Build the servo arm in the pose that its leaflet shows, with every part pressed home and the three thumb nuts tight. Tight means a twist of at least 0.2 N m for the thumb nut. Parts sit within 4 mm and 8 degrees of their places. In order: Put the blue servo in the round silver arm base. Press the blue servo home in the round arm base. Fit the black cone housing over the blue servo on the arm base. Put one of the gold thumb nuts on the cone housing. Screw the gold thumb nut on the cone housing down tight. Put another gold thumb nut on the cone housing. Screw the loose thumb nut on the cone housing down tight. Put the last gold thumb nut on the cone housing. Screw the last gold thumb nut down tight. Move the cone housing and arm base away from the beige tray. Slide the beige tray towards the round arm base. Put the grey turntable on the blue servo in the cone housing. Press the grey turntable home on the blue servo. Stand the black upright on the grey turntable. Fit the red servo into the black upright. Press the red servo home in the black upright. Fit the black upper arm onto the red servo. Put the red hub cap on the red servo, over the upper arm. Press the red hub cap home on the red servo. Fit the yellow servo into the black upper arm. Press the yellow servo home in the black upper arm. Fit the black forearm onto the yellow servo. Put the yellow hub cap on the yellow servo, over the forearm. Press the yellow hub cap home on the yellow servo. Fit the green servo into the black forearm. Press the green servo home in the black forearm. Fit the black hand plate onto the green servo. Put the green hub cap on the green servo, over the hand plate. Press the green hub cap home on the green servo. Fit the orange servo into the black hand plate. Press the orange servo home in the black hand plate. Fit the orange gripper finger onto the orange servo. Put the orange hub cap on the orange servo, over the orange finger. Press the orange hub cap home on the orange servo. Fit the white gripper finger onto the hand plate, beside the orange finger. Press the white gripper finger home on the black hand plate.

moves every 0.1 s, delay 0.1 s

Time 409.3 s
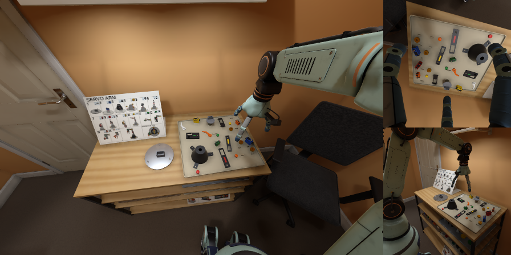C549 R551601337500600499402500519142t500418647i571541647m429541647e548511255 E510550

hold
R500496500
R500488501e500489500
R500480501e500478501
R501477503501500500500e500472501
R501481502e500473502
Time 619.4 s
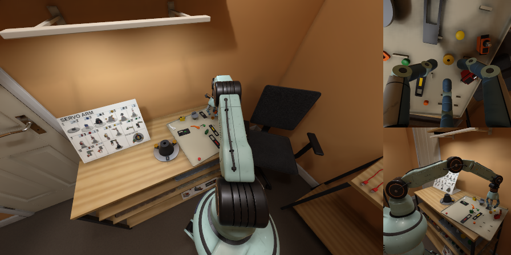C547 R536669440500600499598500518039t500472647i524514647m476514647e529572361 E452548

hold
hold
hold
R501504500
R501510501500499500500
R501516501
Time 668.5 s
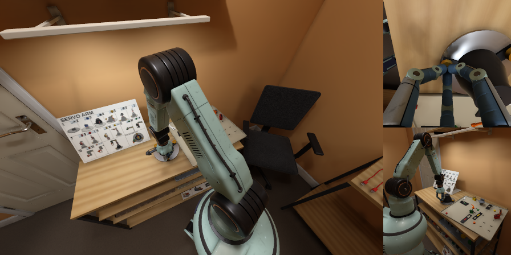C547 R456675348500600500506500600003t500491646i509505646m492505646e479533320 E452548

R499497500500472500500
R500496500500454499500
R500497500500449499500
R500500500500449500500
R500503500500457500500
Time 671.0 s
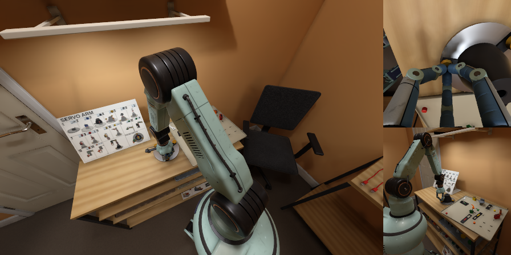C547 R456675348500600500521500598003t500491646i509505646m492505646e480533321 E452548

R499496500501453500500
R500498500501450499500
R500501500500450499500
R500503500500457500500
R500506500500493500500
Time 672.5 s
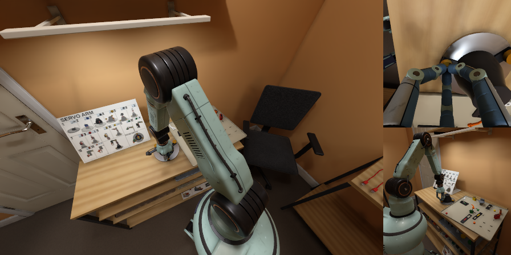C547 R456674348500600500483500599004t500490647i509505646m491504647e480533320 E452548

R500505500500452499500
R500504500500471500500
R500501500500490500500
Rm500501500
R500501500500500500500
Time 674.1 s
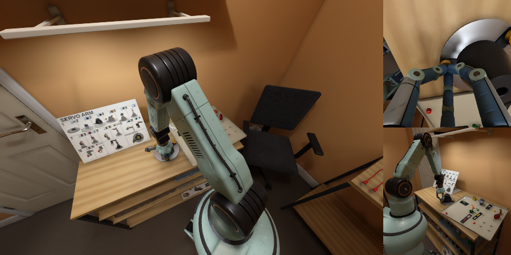C547 R455675348500600501517499598003t500491646i508505646m492506646e480533320 E452548

R500498500500450499500m500499500
R500501501500449499500t500501500m501500500
R500503500500457500500
R500505500500491500500i500499500
R500507500500530500500
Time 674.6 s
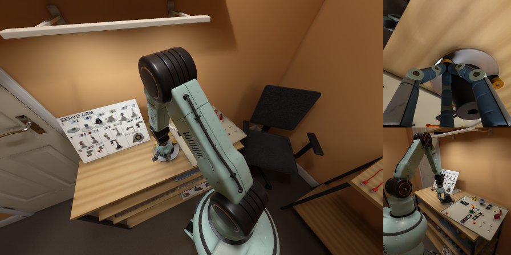C547 R456675348500600500435500576005t500489647i508506647m490504647e480533320 E452548

R500508500500547501500m501500500
R499508500500551501500i500501500
R499506499499553500500t500499500m499499500
R499504499499545500500i500503500m497498500
R499501499500509500500t500498501i500503501
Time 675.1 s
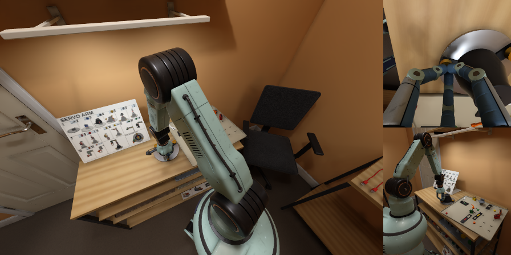C547 R455675348500600500506500600002t500492646i509503646m494508646e479533321 E452548

R500497499500471500500t500498501m496496501
R500496499500454500500t500498501
R500498500500451500500m500500501
R500501500500450500500i500499500m501501500
R500503500500456500500t500501500
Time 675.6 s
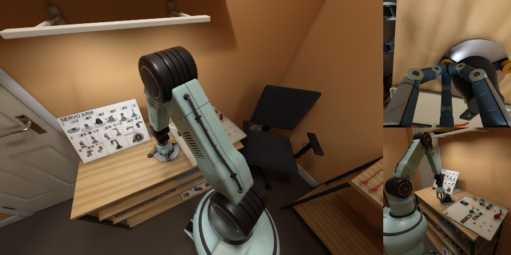C547 R456674348500600500465500594005t500489647i509506647m490504647e480533320 E452548

R500506500500491500500
R500507500500530500500
R500508500500547500500
R500508500500551500500
R500506500499552500500t500498501m499498501
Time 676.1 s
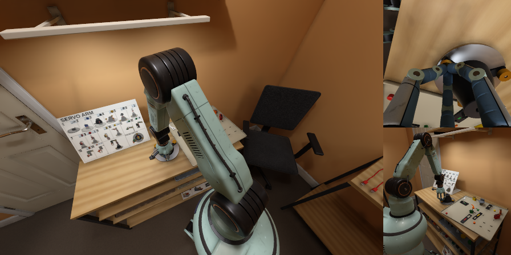C547 R455675348500600500468499595002t500492646i509503646m492506646e479533321 E452548

R500504499499544500500i499504501m498497501
R500501499500510500500i499505501m497497501
R500498499500472500500m496496501
R500497499500454500500t500498501m496496501
R500498500500451500500i501500500m499500500
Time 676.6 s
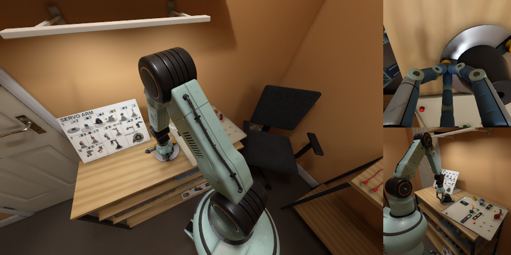C547 R456675348500600500501500600003t500490646i508506647m491505647e480533320 E452548

R500502500501449499500i501499500m501501500
R500505500501453499500
R500504500500470500500t500501500i500499500m501501500
hold
Rt500499500
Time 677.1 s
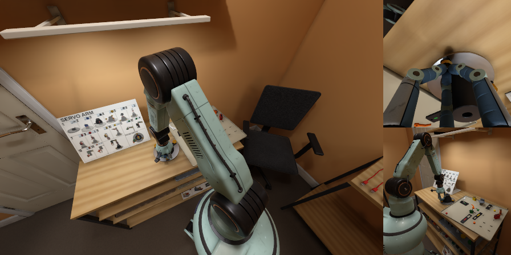C547 R455675348500600500428499569003t500491646i508506646m491504647e480533320 E452548

hold
R500502501t500493500i506502500m495505500
R500500500500504499500t500481500i516508500m485511500
R501497500500508499500t500479500i518509500m482512500
R500497501500513500500t500488500i514507500m484510500
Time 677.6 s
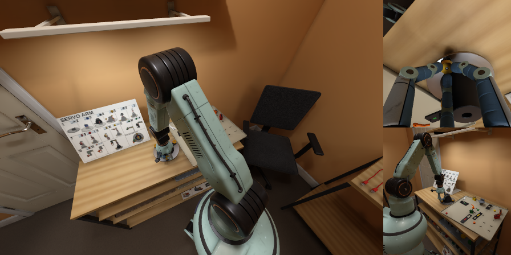C547 R456675348500600500429500571023t500478646i517510646m485508645e480533320 E452548

R500499502500517500500t500499500i503502500m488509500
R500500501500518500500t500504500i498500500m493505500
R500500500500517500500t500504501m496503501
R500500500500510500500m502499501
Rm506496501
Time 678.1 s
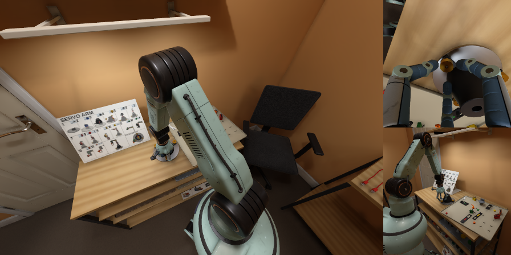C547 R456674348500600500453500588041t500475647i523513646m470518646e480533320 E452548

Ri499499501m507495501
hold
Rm503498500
hold
hold
R500504499
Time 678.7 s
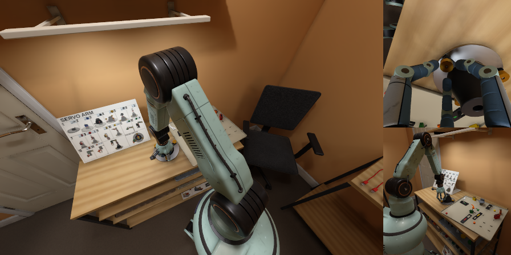C547 R456674348500600500454500589034t500475647i522512647m478513647e480533320 E452548

R500508499
R500510499
R500509500499499500500
R500506500
hold
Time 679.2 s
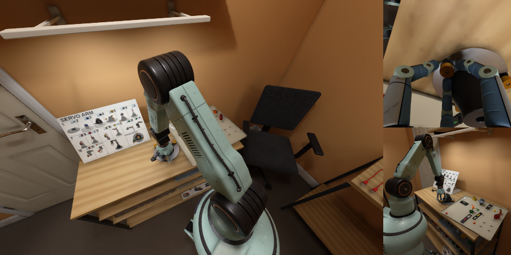C547 R456678348501600499453501588034t500475647i522512647m478513647e478535322 E452548

hold
Rt500506500i495497500m505497500
hold
Rt500506500i495497500m505497500
Rt500501499i495497499m505497499
R500500500i494497499m505497499
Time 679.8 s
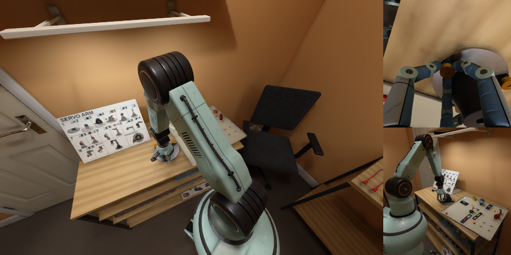C547 R456678348501600499453501588023t500480647i517510647m483510647e478536322 E452548

Rt500509497i492495496m508496496
Rt500521491i478488487m521488487
Rt500530483i467481474m532482475
R500500500t500531481i465479470m535480471
Ri465479470
Rt500529481m534481472
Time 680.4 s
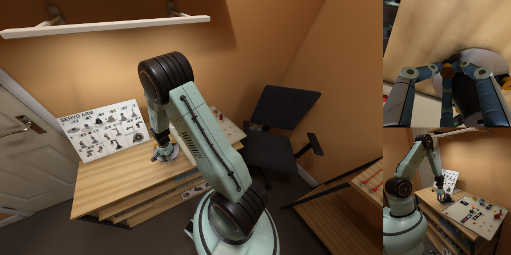C547 R456678348500600499453501588018t500483646i516509647m485508646e478536322 E452548

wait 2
R499499500500505501500
R499499500500510501500
R499499500500512500500
R499499500500512500500
R499499501500512500500
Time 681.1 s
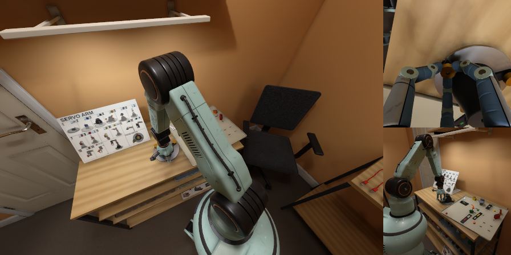C547 R456678348500600499463501593018t500483646i516508647m486509646e478536322 E452548

R499499501501512500500t500529482i463482469m532479472
R499499500501512500500
R499499500500512500500i462484470m531477472
R500499501500511500500
R500499501500511500500i462486470m530475472
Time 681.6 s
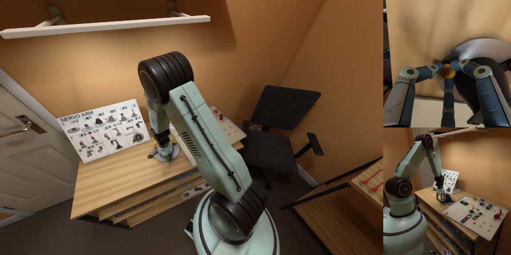C547 R456678348500600500485500599018t500484646i517505646m487512646e478536322 E452548

R500499500500512500500i461488470m529474472
R500499501500511500500
R500499501500506500500
Ri460490470m528472472
hold
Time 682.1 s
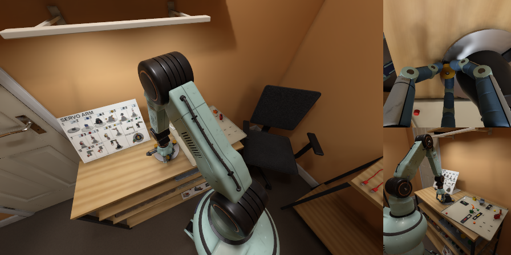C547 R456678348500600499503501600018t500484646i517504646m488512646e478536322 E452548

hold
Rt500515493i478492488m517486489
Rt500501500i500499500m501500500
Rt500498500i502501500m499501500
Rt500497500i503502500m497502500
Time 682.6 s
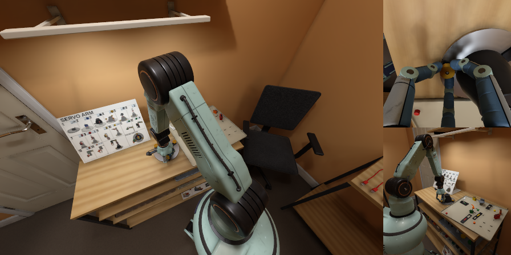C547 R456678348500600499503501600021t500482647i519504647m487513646e478536322 E452548

Rt500495499i503505499m494502499
Rt500495499i502506500m494500500
Rm495499501
R500500499i500503501
Rm499499500
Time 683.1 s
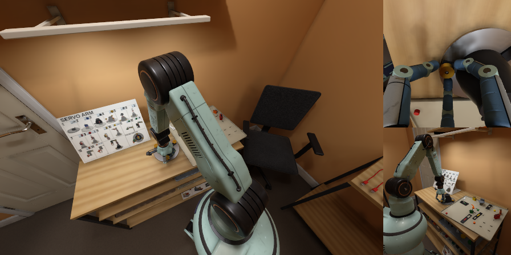C547 R456678348500600500503500600032t500475646i522510646m480513646e478536322 E452548

Rt500500501
Ri500501500
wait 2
R500500500500493500500
R500500500500486500500
R500500501500483500500
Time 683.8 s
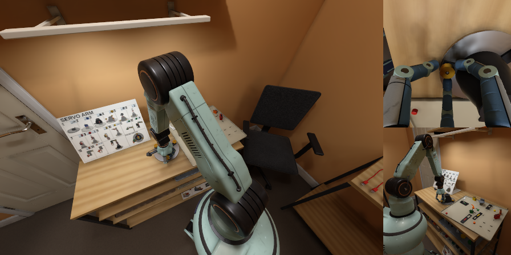C547 R456678348500600500496500600033t500475647i521512647m479513646e478536322 E452548

R500500501500483500500
R500500500500484500500
R500500500500483500500
R499500500500483500500
R499500500500484500500
